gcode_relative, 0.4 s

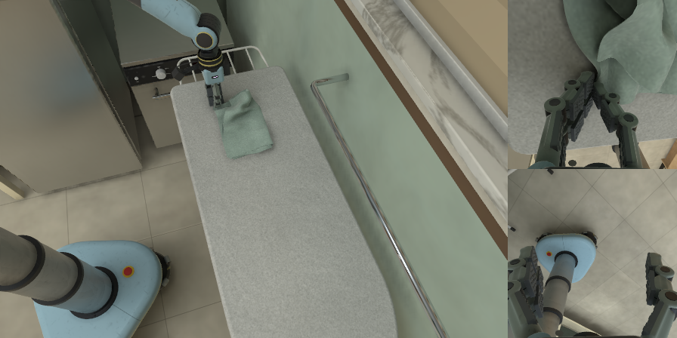R 517 -241 1055, 1 0 -100, 0 -100 0, 104. L 241 631 892, 11 -10 -99, 70 -70 15, 0. Camera 611 101 1660, -19 44 -88, 89 46 4

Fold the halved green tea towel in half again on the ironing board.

T2 G91 G1 X0.4 Y0.1 Z10.5 A2.1 B2.5 C-0.1 S38.0
